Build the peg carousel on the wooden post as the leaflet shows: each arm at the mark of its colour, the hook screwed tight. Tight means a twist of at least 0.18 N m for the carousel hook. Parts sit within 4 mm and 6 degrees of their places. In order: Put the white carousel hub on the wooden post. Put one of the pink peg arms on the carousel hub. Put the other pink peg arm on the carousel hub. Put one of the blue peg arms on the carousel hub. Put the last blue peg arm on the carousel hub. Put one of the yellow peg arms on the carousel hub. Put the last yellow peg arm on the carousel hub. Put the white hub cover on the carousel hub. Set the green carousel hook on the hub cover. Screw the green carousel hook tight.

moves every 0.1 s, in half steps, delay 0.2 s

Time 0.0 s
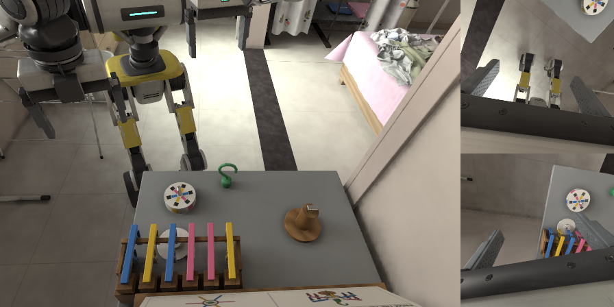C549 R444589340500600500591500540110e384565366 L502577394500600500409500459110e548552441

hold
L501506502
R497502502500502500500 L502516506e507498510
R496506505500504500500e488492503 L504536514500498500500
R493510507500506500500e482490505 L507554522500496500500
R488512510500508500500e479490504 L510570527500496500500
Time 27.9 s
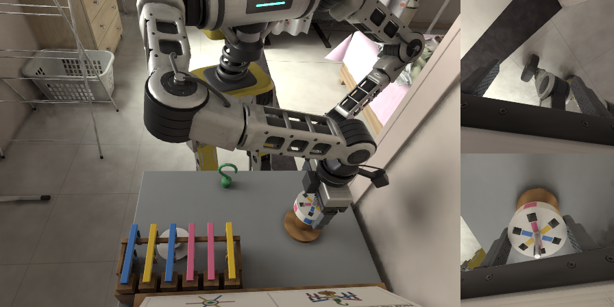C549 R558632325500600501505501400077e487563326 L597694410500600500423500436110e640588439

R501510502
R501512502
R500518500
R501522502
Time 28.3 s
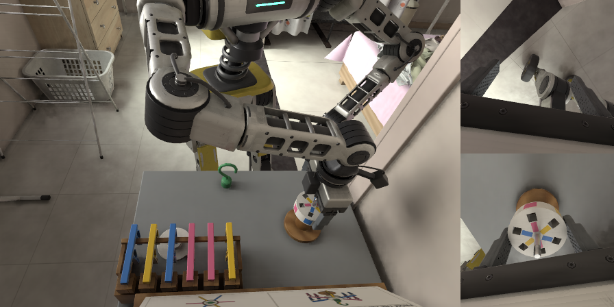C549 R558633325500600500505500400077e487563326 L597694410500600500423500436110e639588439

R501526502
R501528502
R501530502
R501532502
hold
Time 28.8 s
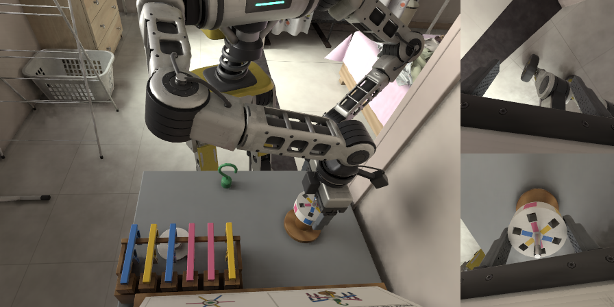C549 R558633325500600500504500400077e487564326 L597694410500600500423500436110e639588439

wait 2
R500522500
R500516500
R500510500
R500504500500500500515
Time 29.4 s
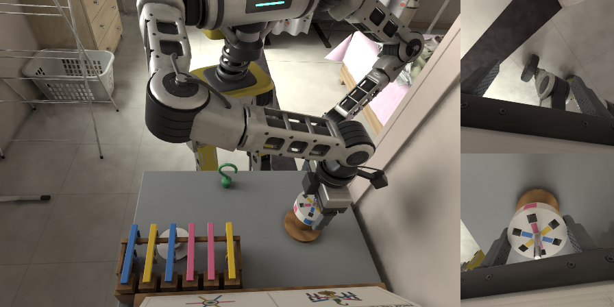C549 R558633325500600500505500400077e487564326 L597694410500600500423500436110e639589439

hold
hold
hold
hold
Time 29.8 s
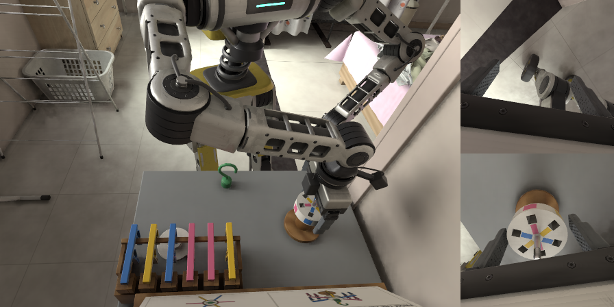C549 R558634325500600500505500400092e487564326 L597694410500600500423500436110e640589439

hold
R500492500
R500480500
R499462498500504500500
R495448496500508500500
R491444494500514500500e492464496
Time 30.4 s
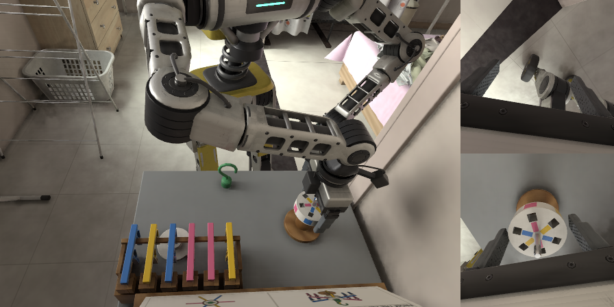C549 R558633325501600500505500400092e487563326 L597694410500600500423500436110e640588439

R486448493501520502500
R483456492501526502500
R482464491500528500500
R486476493500522500500
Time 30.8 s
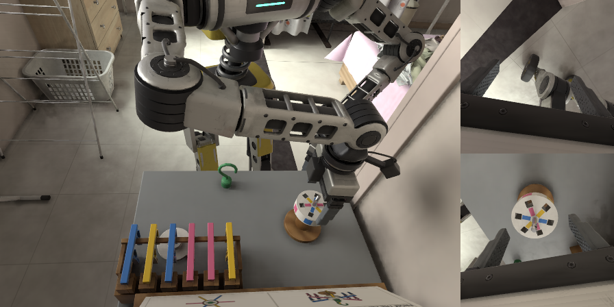C549 R556621324500600500495500400092e485556325 L597694410500600500423500436110e639589439

R489486495500514500500
R496494498
hold
R500500500
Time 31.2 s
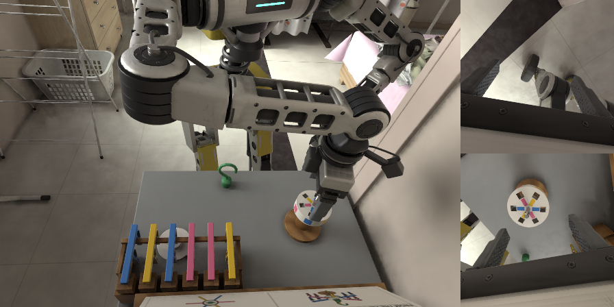C549 R553615323500600500478500402092e481553325 L597694410500600500423500436110e640589439

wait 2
R494500499500504500500
R487502494500508500494
R477502487500516500500
R466504482500524500493
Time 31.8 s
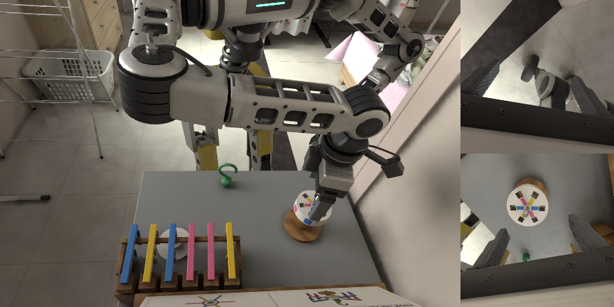C549 R553614323500600500477500403092e481553324 L597694410500600500423500436110e640589439

R458506477500530500500
R455508475500532500494
R451506473500534500500
R451504473500536500493
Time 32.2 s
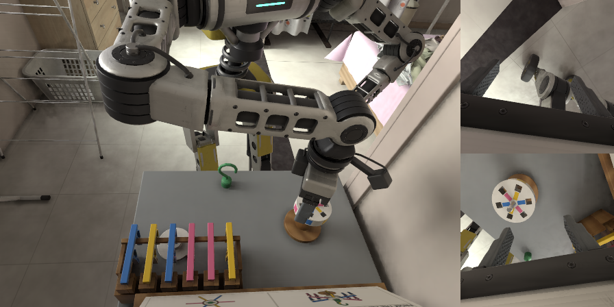C549 R546615319501600500461500408078e474554324 L597694410500600500423500436110e640589439

R454502473501534502500
R456504474501534502493
R455504472500534500500
R455504472500534500494
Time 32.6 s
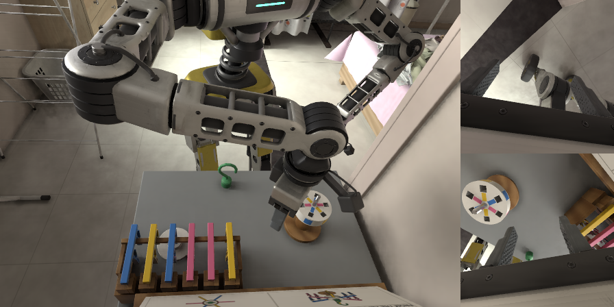C549 R536616313500600500439500421065e464554324 L597694410500600500423500436110e640589439

R454504473500534500500
R454506473500536500493
R452506472500536500500
R452504472500534500494
